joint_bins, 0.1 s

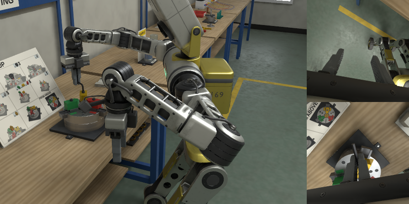R joints 92 43 -77 92 -88 104 -76, 479 -208 161, 1 1 -100, -81 -58 -1, 5. L joints 84 99 -53 122 108 -115 19, 260 420 222, 0 0 -100, -13 -99 0, 62. Torso joints 395. Base. Camera 210 1190 725, -4 -90 -43, -100 4 2

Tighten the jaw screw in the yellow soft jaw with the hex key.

129 131 127 133 130 128 150 0 128 128 128 128 128 128 128 143 128 128 128 128
